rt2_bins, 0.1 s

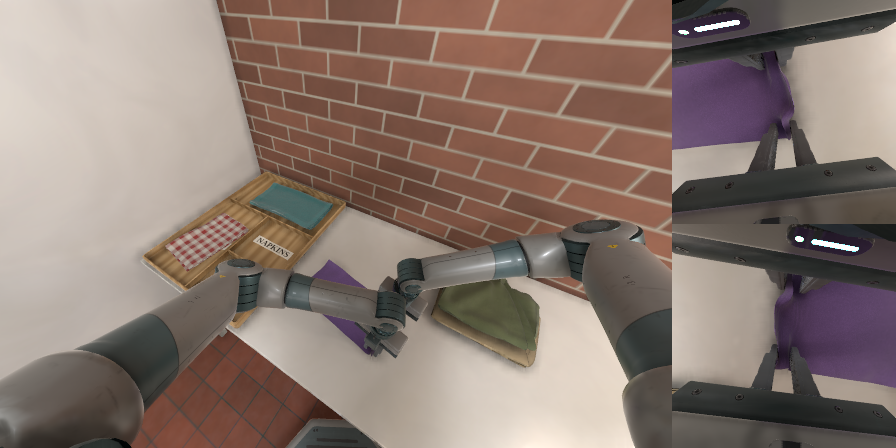R 479 -169 813, 3 3 -100, 62 78 4, 23. L 386 -99 813, 3 3 -100, -63 -78 -4, 23. Base. Head 2 45. Camera 133 0 1587, 71 2 -71, 3 -100 0

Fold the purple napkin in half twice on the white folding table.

0 129 129 128 128 128 128 217 128 128 129 128 128 128 218 128 128 128 128 128
